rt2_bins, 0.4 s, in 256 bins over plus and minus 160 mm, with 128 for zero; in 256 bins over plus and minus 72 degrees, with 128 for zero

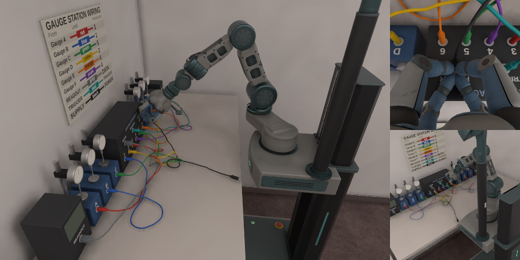R 654 -90 983, 71 2 -70, 48 72 51, 5, tips 0 -15 155, 14 0 154, 0 9 152, -10 0 152. Base. Camera 287 956 1566, 11 -85 -52, -99 -13 0

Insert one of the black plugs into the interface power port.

0 128 128 129 128 128 128 255 128 128 128 128 128 128 128 128 128 128 128 128 128 128 128
